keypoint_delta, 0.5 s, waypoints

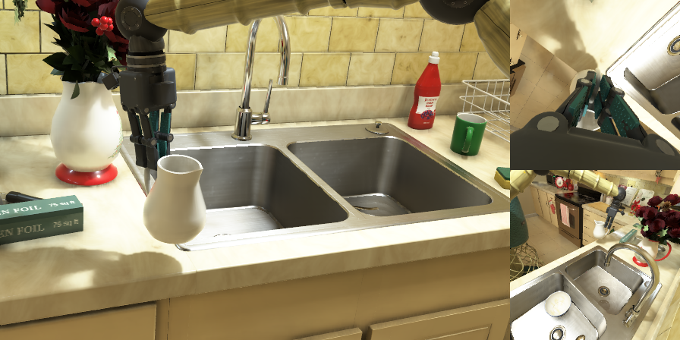R -125 456 1064, 13 98 -12, 66 1 75, 11. Camera 1549, 4 40 92, 99 -10 0

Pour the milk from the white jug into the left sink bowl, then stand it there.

R559495546489504528464504519
